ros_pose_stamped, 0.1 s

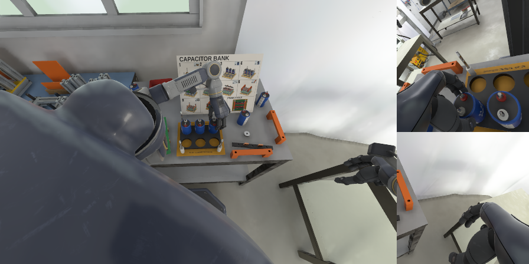R 458 -216 216, 3 12 -99, 98 -18 0, 57, tips 15 11 125, 24 83 125, 6 83 125, -10 40 66, -22 40 59. L 403 238 85, -11 3 -99, 27 96 0, 46, tips 15 -15 124, 24 -76 125, 6 -77 125, -10 -43 56, -22 -42 51. Base. Head 43 60. Camera 82 46 624, 37 34 -86, 68 -73 0
right_pose: {position: {x: 0.4578, y: -0.2163, z: 0.2155}, orientation: {x: -0.765, y: -0.641, z: -0.049, w: 0.038}}
right_gripper: {position: 0.0572}
right_thumb: {thumb_x: 0.0151, thumb_y: 0.0105, thumb_z: 0.1246}
right_index: {index_x: 0.0236, index_y: 0.0825, index_z: 0.1253}
right_middle: {middle_x: 0.0065, middle_y: 0.0830, middle_z: 0.1255}
right_ring: {ring_x: -0.0100, ring_y: 0.0401, ring_z: 0.0660}
right_little: {little_x: -0.0217, little_y: 0.0395, little_z: 0.0590}
left_pose: {position: {x: 0.4034, y: 0.2385, z: 0.0851}, orientation: {x: -0.134, y: -0.989, z: -0.009, w: 0.055}}
left_gripper: {position: 0.0464}
left_thumb: {thumb_x: 0.0153, thumb_y: -0.0149, thumb_z: 0.1244}
left_index: {index_x: 0.0243, index_y: -0.0759, index_z: 0.1254}
left_middle: {middle_x: 0.0059, middle_y: -0.0767, middle_z: 0.1253}
left_ring: {ring_x: -0.0101, ring_y: -0.0433, ring_z: 0.0557}
left_little: {little_x: -0.0221, little_y: -0.0416, little_z: 0.0505}
base: {forward: 0.0000, left: 0.0000, turn_left: 0.000}
head: {pan: 0.750, tilt: 1.040}

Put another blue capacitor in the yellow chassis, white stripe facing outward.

right_pose: {position: {x: 0.4578, y: -0.2161, z: 0.2155}, orientation: {x: -0.765, y: -0.641, z: -0.049, w: 0.038}}
right_gripper: {position: 0.0578}
right_thumb: {thumb_x: 0.0150, thumb_y: 0.0106, thumb_z: 0.1246}
right_index: {index_x: 0.0241, index_y: 0.0830, index_z: 0.1253}
right_middle: {middle_x: 0.0064, middle_y: 0.0831, middle_z: 0.1255}
right_ring: {ring_x: -0.0101, ring_y: 0.0407, ring_z: 0.0652}
right_little: {little_x: -0.0209, little_y: 0.0397, little_z: 0.0582}
left_pose: {position: {x: 0.4037, y: 0.2394, z: 0.0847}, orientation: {x: -0.134, y: -0.989, z: -0.009, w: 0.055}}
left_gripper: {position: 0.0544}
left_thumb: {thumb_x: 0.0153, thumb_y: -0.0109, thumb_z: 0.1244}
left_index: {index_x: 0.0243, index_y: -0.0819, index_z: 0.1254}
left_middle: {middle_x: 0.0059, middle_y: -0.0828, middle_z: 0.1253}
left_ring: {ring_x: -0.0104, ring_y: -0.0426, ring_z: 0.0559}
left_little: {little_x: -0.0216, little_y: -0.0416, little_z: 0.0509}
base: {forward: -0.0001, left: -0.0001, turn_left: 0.000}
head: {pan: 0.747, tilt: 1.040}
